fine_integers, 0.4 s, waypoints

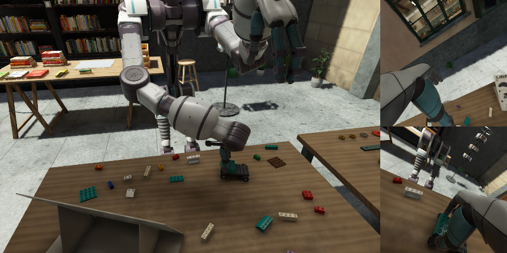R 608 87 63, 0 0 -100, -93 36 0, 41, tips 21 16 153, 21 99 154, 9 55 79. L 858 44 574, 0 0 -100, -100 0 0, 119, tips 21 14 152, 30 -130 154, 6 -130 154. Base. Camera 1313 -268 723, -83 23 -52, 27 96 -1
60778,8674,6308,17715,-25941,72,4056,2095,1632,15313,2097,9921,15434,850,5535,7891,85844,4369,57418,22186,-22216,31,11900,2138,1351,15194,2993,-12961,15360,582,-13013,15448,0,0,0

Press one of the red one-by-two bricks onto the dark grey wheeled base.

56593,3643,9712,14681,-27728,54,0,2444,5720,14494,2690,6050,14605,856,5443,8593,85919,4318,57170,22175,-22204,-4,11900,2138,1350,15194,2993,-12961,15360,582,-13013,15448,7,2,-3
